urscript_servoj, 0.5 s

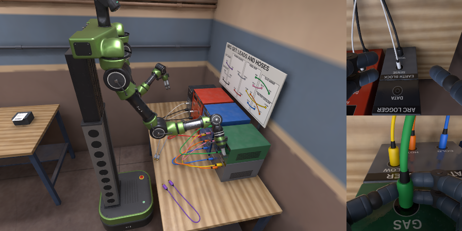R joints 5 24 79 -38 -88 -98, 651 -336 212, 18 1 -98, -4 100 0, 10, tips 0 -13 128, 12 14 130, -12 14 130. L joints 35 5 118 -14 -81 -133, 479 493 292, 34 -7 -94, 20 98 0, 60, tips 0 39 137, 12 -38 138, -12 -38 138. Torso joints 754. Base. Camera 145 -1079 1061, 20 80 -56, 98 -21 4
servoj([0.0887, 0.4229, 1.3794, -0.6696, -1.5303, -1.7025]) # right
rq_move(235) # right
set_thumb([0.000, -0.013, 0.128]) # right
set_index([0.012, 0.014, 0.130]) # right
set_middle([-0.012, 0.014, 0.130]) # right
servoj([0.6149, 0.0891, 2.0614, -0.2505, -1.4171, -2.3196]) # left
rq_move(134) # left
set_thumb([0.000, 0.039, 0.137]) # left
set_index([0.012, -0.038, 0.138]) # left
set_middle([-0.012, -0.038, 0.138]) # left
set_torso([0.754])
set_base([0.000, 0.000, 0.0000])

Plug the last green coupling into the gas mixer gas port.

servoj([0.0873, 0.4499, 1.3415, -0.6693, -1.5205, -1.6930]) # right
rq_move(255) # right
set_thumb([0.000, 0.000, 0.120]) # right
set_index([0.012, 0.000, 0.123]) # right
set_middle([-0.012, 0.000, 0.122]) # right
servoj([0.6127, 0.0909, 2.0579, -0.2525, -1.4166, -2.3181]) # left
set_thumb([0.000, 0.038, 0.137]) # left
set_index([0.012, -0.037, 0.138]) # left
set_middle([-0.012, -0.037, 0.138]) # left
set_base([0.000, 0.000, 0.0004])
